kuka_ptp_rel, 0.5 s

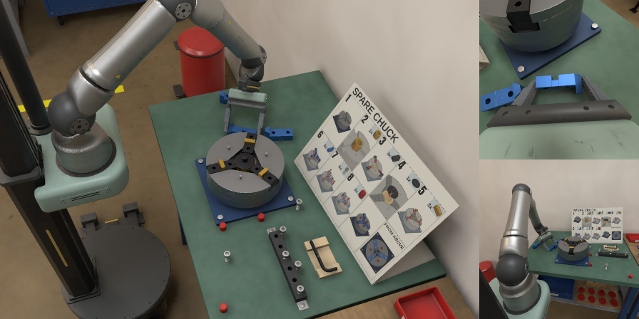R joints -13 49 1 96 -33 72 155, 497 -5 19, -34 -61 -72, -87 50 -1, 89. Torso joints 539. Base. Camera 155 -968 1140, 21 59 -78, 95 -31 1

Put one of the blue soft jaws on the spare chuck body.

PTP_REL {A1 1.06, A2 -2.52, A3 0.53, A4 0.93, A5 1.79, A6 -0.53, A7 -0.64}
GRIP(74.3)
